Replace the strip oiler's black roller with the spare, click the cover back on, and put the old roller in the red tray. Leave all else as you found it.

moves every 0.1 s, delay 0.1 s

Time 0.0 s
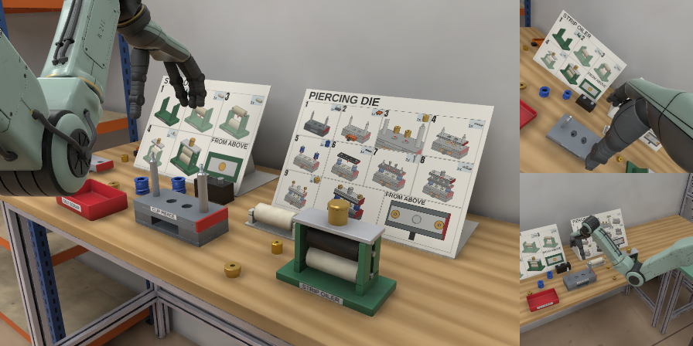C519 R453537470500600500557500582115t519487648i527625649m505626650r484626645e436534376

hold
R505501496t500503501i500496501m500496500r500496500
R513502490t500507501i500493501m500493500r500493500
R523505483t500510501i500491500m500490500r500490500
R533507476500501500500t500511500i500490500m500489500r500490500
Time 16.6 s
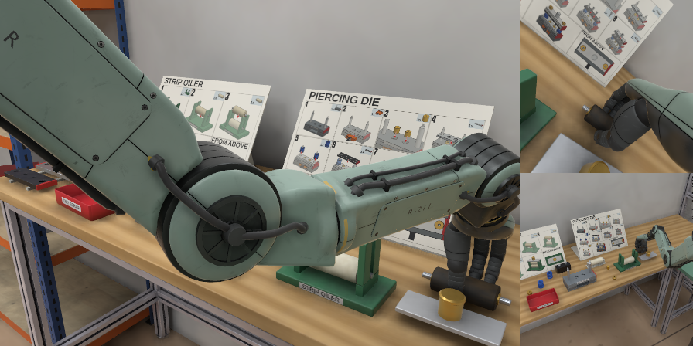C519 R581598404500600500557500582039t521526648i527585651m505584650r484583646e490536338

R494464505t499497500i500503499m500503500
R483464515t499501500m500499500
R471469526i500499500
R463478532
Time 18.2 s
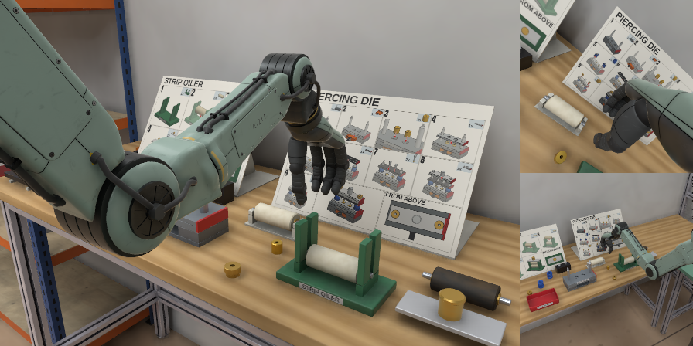C519 R523577455500600500558500582050t519522649i527590650m505590650r483591646e464541358

R470507525
R479506517
R489504510
R495503505
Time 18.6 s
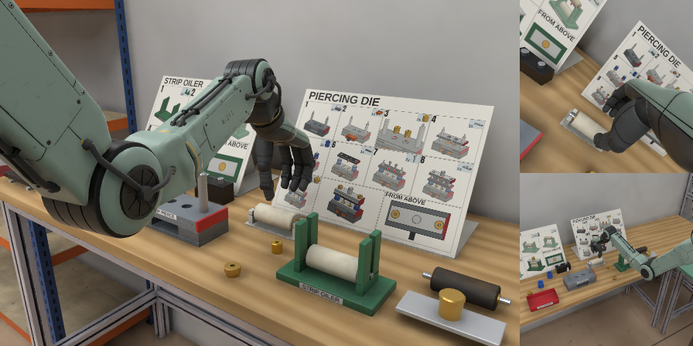C519 R510580466500600500558500582050t519522649i527590650m505590650r483591646e459540363

R497502502
hold
hold
hold
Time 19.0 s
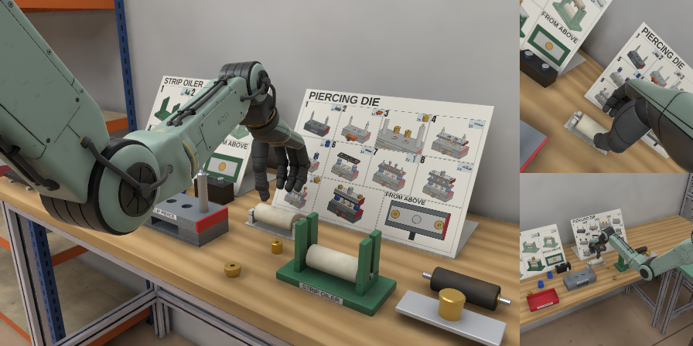C519 R508581468500600500557500582050t519522649i527590650m505590650r483591646e459540364

R499509501
R498519501
R498527500
R499529501
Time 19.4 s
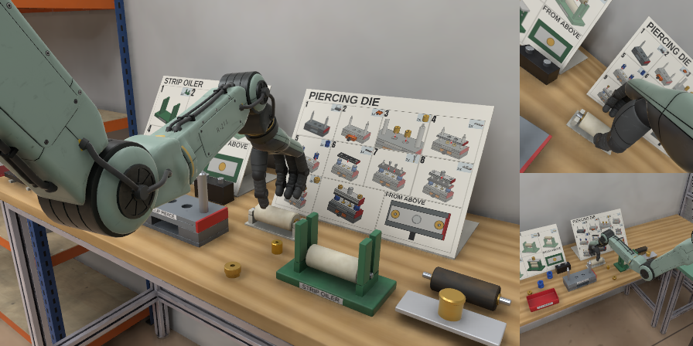C519 R508587468500600500557500582050t519522649i527590650m505590650r483591646e458540363

R500525500
R500517500
R500509499
hold
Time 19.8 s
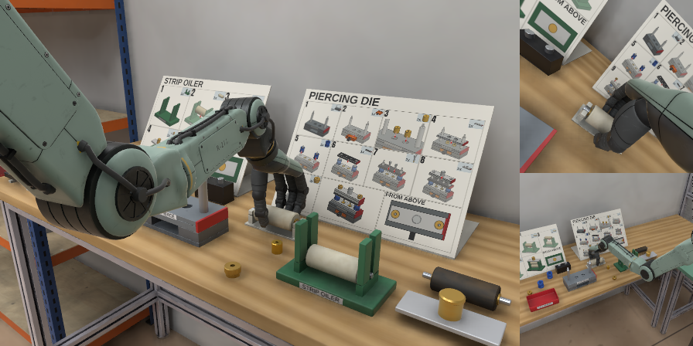C519 R507596468500600500557500582049t519522649i527590650m505590650r483591646e458540363

hold
hold
Rt500501500i500499500m500498500r500498500
Rt500505500i500495500m500495500r500494500
Rt500508500i500492500m500491500r500491500
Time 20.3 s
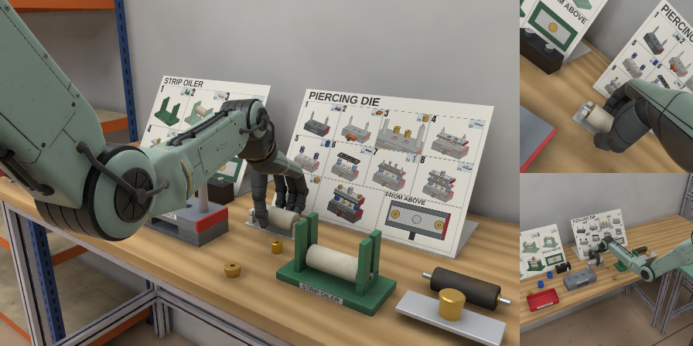C519 R507597468500600500557500582048t519522649i527590650m505589650r483590646e458541363

Rt500511500i500490500m500490500r500489500
Rt500511500i500489500r500494500
R500500500t501506499i500497499m500498499r501498499
Rt502523493i500489496m500494497r501495498
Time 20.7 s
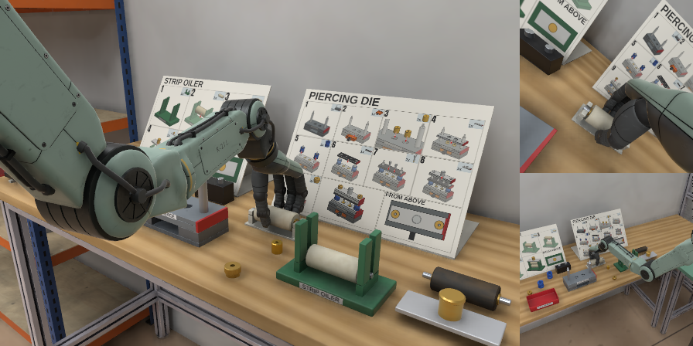C519 R508596468500600500557500582035t519528650i527582651m505582651r483581646e458540363

Rt504539485i499480493m500490495r501493498
Rt505542483i499477492m500488495r500494498
Rt504543483i499474492m501485495
R500499500500501500500r500493498
Rr501494498
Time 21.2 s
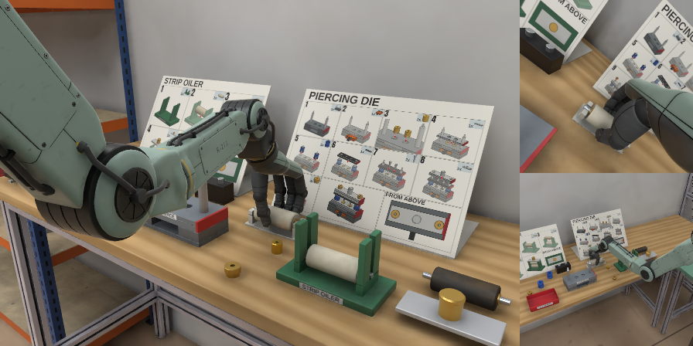C519 R508597468500600500557500582032t520531649i526583650m505582650r483581645e458540363

hold
R500498500
R500492500
R500483499
R501472496
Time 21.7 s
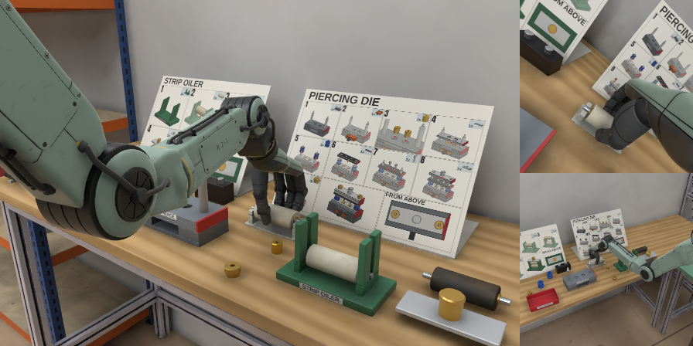C519 R508594468500600500558500582032t520530649i526582650m505582650r484581645e458540363

R503463492
R509458482
R514459471
R518467461
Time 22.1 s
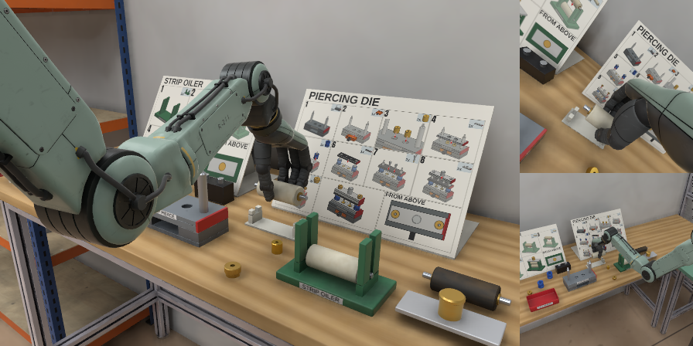C519 R510578462500600500558499582032t521530649i526582650m505581650r484580645e458541361

R520475455
R521482452
R522488451499499500500
R523494450
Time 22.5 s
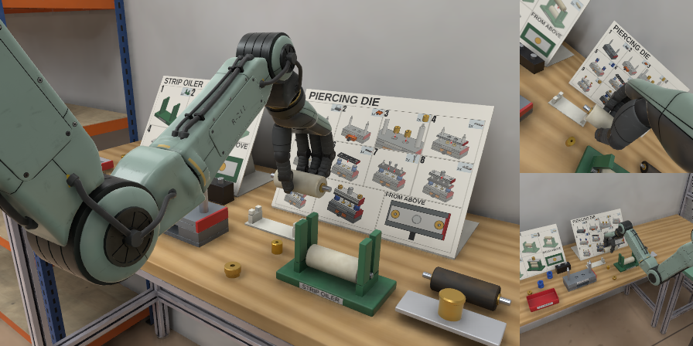C519 R519568442500600501558499582032t521530649i526582650m505581650r484580645e460546351

R523497451t502543482r500496499
R520501456
R517504463
R512505475
